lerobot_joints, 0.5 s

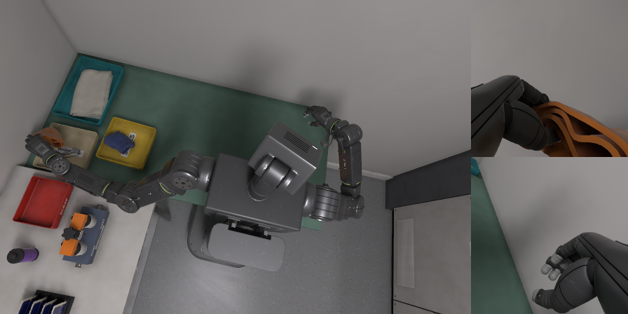R joints 11 41 0 133 -115 73 173, 446 -181 242, 25 24 -94, 67 66 34, 21, tips 13 22 105, 17 56 105, 4 56 105, -11 56 102, -23 58 92. L joints -25 34 77 60 119 -15 -88, 117 864 124, 34 69 -64, -29 -58 -77, 7, tips 13 -26 106, 23 -44 106, 3 -47 107, -10 -44 103, -24 -40 92. Torso joints 760. Base. Camera -118 111 1213, 32 -3 -95, 22 -97 11
{"right_j1.pos": 11.1, "right_j2.pos": 41.2, "right_j3.pos": 0.2, "right_j4.pos": 132.8, "right_j5.pos": -114.8, "right_j6.pos": 73.5, "right_j7.pos": 172.7, "right_grip.pos": 26, "right_thumb_x.pos": 12.8, "right_thumb_y.pos": 22.5, "right_thumb_z.pos": 104.6, "right_index_x.pos": 17.4, "right_index_y.pos": 55.7, "right_index_z.pos": 105.3, "right_middle_x.pos": 3.7, "right_middle_y.pos": 55.8, "right_middle_z.pos": 105.0, "right_ring_x.pos": -10.8, "right_ring_y.pos": 56.4, "right_ring_z.pos": 102.3, "right_little_x.pos": -23.3, "right_little_y.pos": 57.6, "right_little_z.pos": 91.7, "left_j1.pos": -24.8, "left_j2.pos": 33.9, "left_j3.pos": 77.0, "left_j4.pos": 59.5, "left_j5.pos": 118.5, "left_j6.pos": -15.2, "left_j7.pos": -87.8, "left_grip.pos": 8, "left_thumb_x.pos": 12.9, "left_thumb_y.pos": -26.1, "left_thumb_z.pos": 105.6, "left_index_x.pos": 23.3, "left_index_y.pos": -43.6, "left_index_z.pos": 105.8, "left_middle_x.pos": 3.1, "left_middle_y.pos": -47.4, "left_middle_z.pos": 106.9, "left_ring_x.pos": -10.4, "left_ring_y.pos": -44.3, "left_ring_z.pos": 102.9, "left_little_x.pos": -23.7, "left_little_y.pos": -40.4, "left_little_z.pos": 91.8, "t1.pos": 760.0, "forward.pos": 0.0, "left.pos": 0.0, "turn_left.pos": 0.0}

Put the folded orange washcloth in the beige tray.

{"right_j1.pos": 11.1, "right_j2.pos": 41.2, "right_j3.pos": 0.2, "right_j4.pos": 132.9, "right_j5.pos": -114.8, "right_j6.pos": 73.5, "right_j7.pos": 172.7, "right_grip.pos": 26, "right_thumb_x.pos": 12.9, "right_thumb_y.pos": 22.4, "right_thumb_z.pos": 104.7, "right_index_x.pos": 17.4, "right_index_y.pos": 55.7, "right_index_z.pos": 105.4, "right_middle_x.pos": 3.8, "right_middle_y.pos": 55.6, "right_middle_z.pos": 104.9, "right_ring_x.pos": -10.7, "right_ring_y.pos": 56.4, "right_ring_z.pos": 102.2, "right_little_x.pos": -23.2, "right_little_y.pos": 57.6, "right_little_z.pos": 91.7, "left_j1.pos": -20.4, "left_j2.pos": 31.9, "left_j3.pos": 79.2, "left_j4.pos": 58.0, "left_j5.pos": 117.7, "left_j6.pos": -16.4, "left_j7.pos": -92.8, "left_grip.pos": 0, "left_thumb_x.pos": 15.6, "left_thumb_y.pos": -56.7, "left_thumb_z.pos": 92.0, "left_index_x.pos": 16.1, "left_index_y.pos": -29.6, "left_index_z.pos": 99.3, "left_middle_x.pos": 4.0, "left_middle_y.pos": -37.3, "left_middle_z.pos": 101.6, "left_ring_x.pos": -10.5, "left_ring_y.pos": -39.3, "left_ring_z.pos": 101.0, "left_little_x.pos": -23.5, "left_little_y.pos": -41.2, "left_little_z.pos": 91.7, "t1.pos": 760.0, "forward.pos": 0.2, "left.pos": 0.0, "turn_left.pos": 0.0}
